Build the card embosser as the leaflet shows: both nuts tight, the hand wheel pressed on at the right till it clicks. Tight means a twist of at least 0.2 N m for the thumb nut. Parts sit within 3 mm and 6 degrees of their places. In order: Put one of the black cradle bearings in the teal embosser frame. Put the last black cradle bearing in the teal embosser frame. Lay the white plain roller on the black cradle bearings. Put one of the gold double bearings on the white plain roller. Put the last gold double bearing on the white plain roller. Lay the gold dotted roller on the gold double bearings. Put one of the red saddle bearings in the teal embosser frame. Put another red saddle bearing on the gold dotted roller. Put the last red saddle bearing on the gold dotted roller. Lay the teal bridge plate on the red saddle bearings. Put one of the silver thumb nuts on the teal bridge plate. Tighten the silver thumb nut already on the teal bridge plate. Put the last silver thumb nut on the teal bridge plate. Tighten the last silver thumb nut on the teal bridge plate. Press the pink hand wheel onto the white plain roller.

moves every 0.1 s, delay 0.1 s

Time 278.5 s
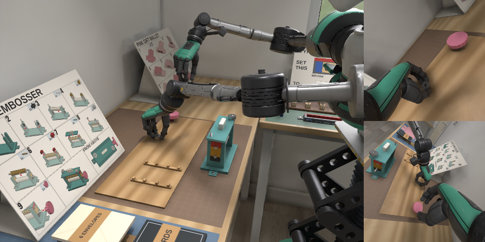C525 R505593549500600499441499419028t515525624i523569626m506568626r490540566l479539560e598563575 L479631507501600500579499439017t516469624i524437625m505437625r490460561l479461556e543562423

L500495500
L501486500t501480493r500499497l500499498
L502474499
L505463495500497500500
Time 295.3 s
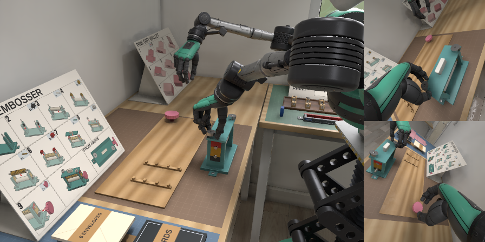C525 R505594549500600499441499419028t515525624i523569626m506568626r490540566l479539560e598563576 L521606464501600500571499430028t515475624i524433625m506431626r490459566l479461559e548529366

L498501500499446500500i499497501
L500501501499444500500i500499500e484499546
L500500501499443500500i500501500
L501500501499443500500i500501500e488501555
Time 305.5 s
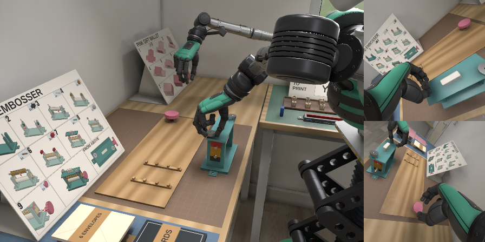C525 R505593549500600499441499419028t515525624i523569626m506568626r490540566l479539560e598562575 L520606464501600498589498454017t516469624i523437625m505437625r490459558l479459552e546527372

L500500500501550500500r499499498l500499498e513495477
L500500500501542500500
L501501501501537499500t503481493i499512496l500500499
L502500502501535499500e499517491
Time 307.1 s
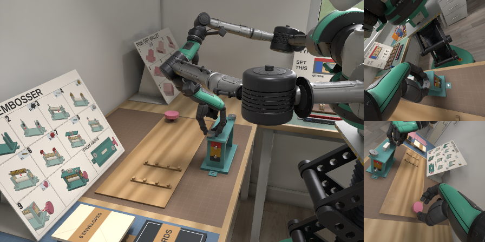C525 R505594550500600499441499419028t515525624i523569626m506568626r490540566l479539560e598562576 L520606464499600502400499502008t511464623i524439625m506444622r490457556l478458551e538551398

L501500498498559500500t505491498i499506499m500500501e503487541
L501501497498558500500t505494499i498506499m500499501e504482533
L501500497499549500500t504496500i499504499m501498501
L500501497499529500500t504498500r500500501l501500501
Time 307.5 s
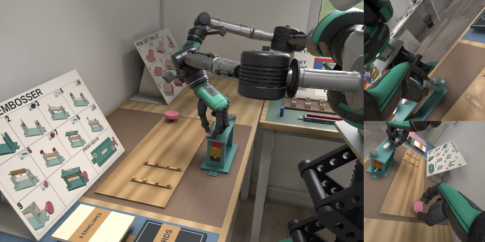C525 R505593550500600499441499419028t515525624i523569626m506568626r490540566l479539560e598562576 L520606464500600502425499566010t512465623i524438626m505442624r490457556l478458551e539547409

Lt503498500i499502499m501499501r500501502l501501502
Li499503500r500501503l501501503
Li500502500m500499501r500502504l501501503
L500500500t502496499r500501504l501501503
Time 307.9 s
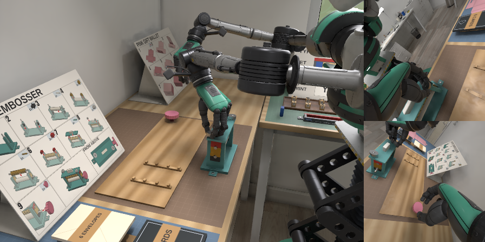C525 R505593549500600499441499419028t515525624i523569626m506568626r490540566l479539560e598562575 L520606463500600501436499577014t514469625i524439626m506439625r490458558l478459553e539545411

Ll501501503
Lt501498500i499500500r500500501l500500501
L500501500500498500500t499500500i499500500r500500499
L500500500500494500500t500501500i500498500m500499500r500500499
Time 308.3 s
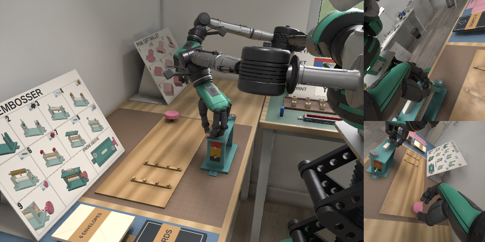C525 R505593549500600499441499419028t515525624i523569626m506568626r490540566l479539560e598562575 L520606463500600501436499576015t514469625i524439626m506438626r490459561l479460556e539545411

L500500500500489500500t500503500i500497500m500497500r500501500
L500501500500477500500t500504500i500496500m500496500r500500501e499502493
L500500500500461500500t500505500i500494500m500495500l500501501
L500500500500449500500t501504500i500495500m500496500r500500503l500501502e497505474
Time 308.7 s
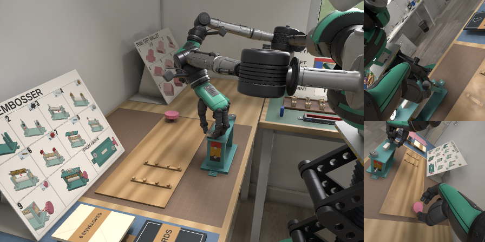C525 R505593549500600499441499419028t515525624i523569626m506568626r490540566l479539560e598562576 L520606463499600501420499560022t514472625i524435626m506435626r490459562l478460556e539546410

L500500499501444500500r500500503l500501503
L500500499501444500500m500498500r500501503e499503456
L500500499501444500500l501500502
L500500500501444500500r500500501e505499448
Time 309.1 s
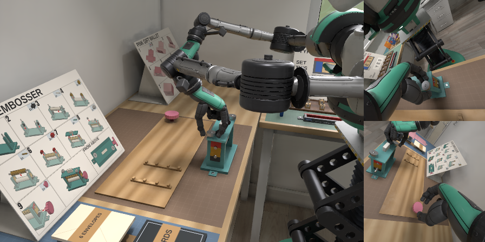C525 R505593549500600499441499419028t515525624i523569626m506568626r490540566l479539560e598562576 L520606463498600500402498479029t515475625i524431626m506431625r490460565l478461559e538548393

L501500500501443500500
L501500500501443500500e513493447
L500500500501444500500
L500501500501445500500e517481459
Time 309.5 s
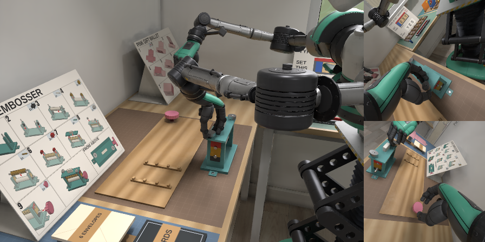C525 R505593549500600499441499419028t515525624i523569626m506568626r490540566l479539560e598562576 L520606464499600498445498416029t515475625i524431626m506431625r491460566l479461559e542545373

L501501500501445500500
L501500500501450500500e515461481
L500500500501458500500
L500500500500465501500
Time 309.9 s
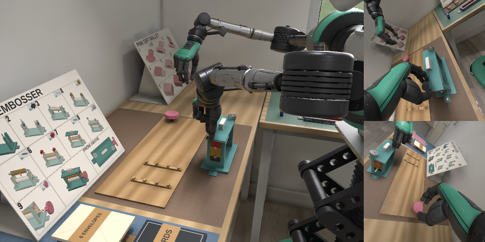C525 R505593549500600499441499419028t515525624i523569626m506568626r490540566l479539560e598562576 L520606464500600499504499400029t515475625i524431626m506431625r491460566l479461559e547537365

L501501500500468500500e507467507
L502501499500468500500e503485506
L501501499500467500500e498507499
Re499499500 L500501500499465500500e493522498
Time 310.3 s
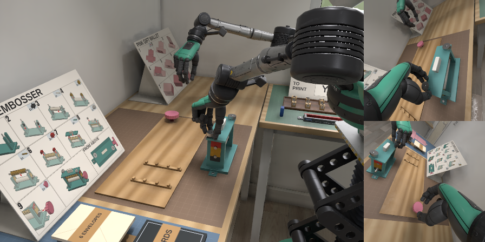C525 R505593549500600499441499419028t515525624i523569626m506568626r490540566l479539560e598562576 L521606464500600499552499415029t515475625i524431626m506431625r491460566l479461560e549525366

L499501500499460500500
L499501500500452500500
L499500500500446501500
L500500501499443501500
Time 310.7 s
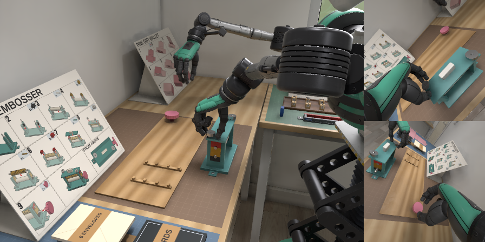C525 R505593549500600499441499419028t515525624i523569626m506568626r490540566l479539560e598562576 L520606464501600500588499453029t514475625i524431626m506431625r491460566l479461560e546530369

L500500501499443500500e485501552
L501500501499444500500e488502553
L501500500499444500500e492502551
L501500500499444500500e495505548
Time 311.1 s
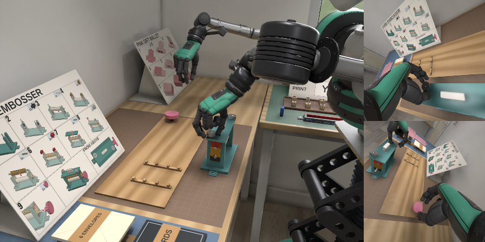C525 R505593549500600499441499419028t515525624i523569626m506568626r490540566l479539560e598562576 L519606464501600501596499529029t514475625i524431626m506431625r491460566l479461560e541531387

L501500500499457500500
L502500501499478499500
L502500500499493499500
hold
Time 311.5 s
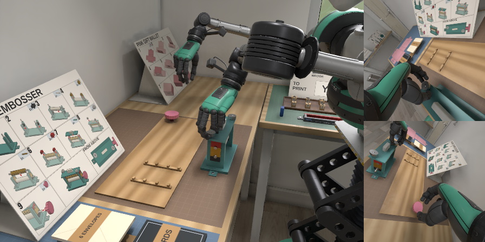C525 R505593549500600499441499419028t515525624i523569626m506568626r490540566l479539560e598562576 L520606464501600501571499570029t515475625i524431626m506431625r491460566l479461560e539533401

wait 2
Lt500498500i500502500m500501500
Lt500494500i500506500m500505500
Lt500494500i500506500
Lt500494500i500506500m500505500
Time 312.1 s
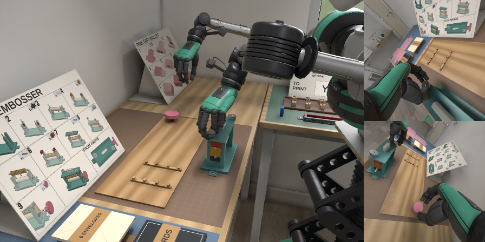C525 R505593549500600499441499419028t515525624i523569626m506568626r490540566l479539560e598562576 L520606464501600500571499570026t515474625i524433626m506432626r491460566l479461560e539533401

Lt501496499i499503499m500502499
Lt501488497i499507498m500506498r500500499l500500498
Lt502481493i498510496m500510496r500500497
L500500499500514500500t502481493i499510497l501500497
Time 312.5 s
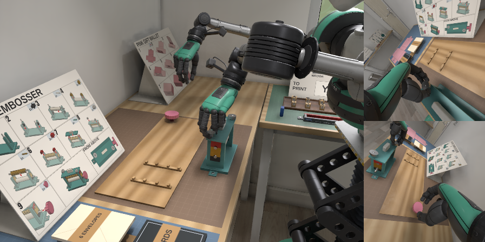C525 R505593549500600499441499419028t515525624i523569626m506568626r490540566l479539560e598562576 L520606464501600500571499570015t515468624i524439625m506437625r490460565l479461559e539533401

L500500499500536500500r500500497
L499500499500552500500t502484495r500500497l501499498e505488460
L499500499500557500500t501485495i498507498m499506498l500500498
L499500499500557500500t501487496i498506498m499504498r499500497l500500498e511492449
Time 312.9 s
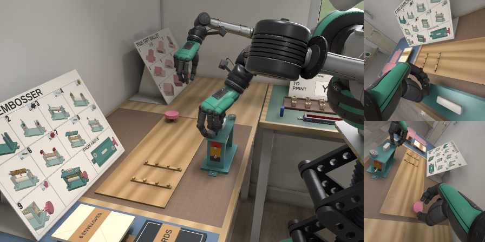C525 R505593549500600499441499419028t515525624i523569626m506568626r490540566l479539560e598562576 L520606464501600500593499537011t515466624i524441625m507440624r491460562l480461556e540531392

L499500499500558500500t500490497i499503499m500504499r499500497l500500498
L500500499501557500500t499493498m501502500l500500498e516499450
L500500499501556500500t498495499i500501500m501501500r500499498l500499498
L500500499501552500500t497497499m500501500r500498499l500499499e513496471
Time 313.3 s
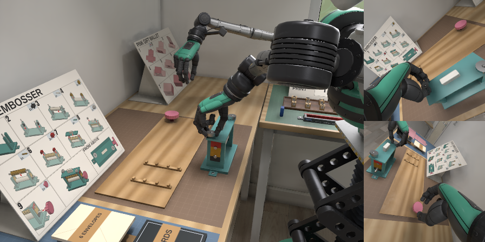C525 R505593549500600499441499419028t515525624i523569626m506568626r490540566l479539560e598562576 L520606464501600499587499451011t518466624i524441624m506439625r490460558l479460553e546529370

L499500498501545500500t497498500i499500501r500499501l500499501
L498500499501539500500t498498499m500502499r500500503l500500502
L497500500501536500500t498499500m500501500r500501504l500501503
L498501500501536500500i500499500m500502500e497514498
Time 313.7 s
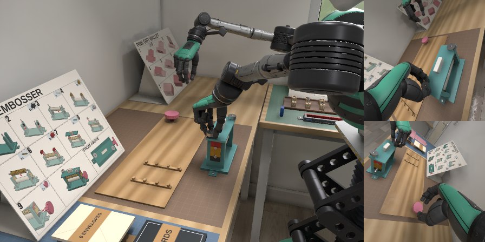C525 R505593549500600499441499419028t515525624i523569626m506568626r490540566l479539560e598562576 L521606464500600498543499410013t517467624i523440626m506438625r490459559l479460554e549529364

L498501499501536500500i500501499r500500503l500501502
L498501500500538499500r500500502l500500502
L499501500500544499500r500500502
L500501501500551499500e485529524
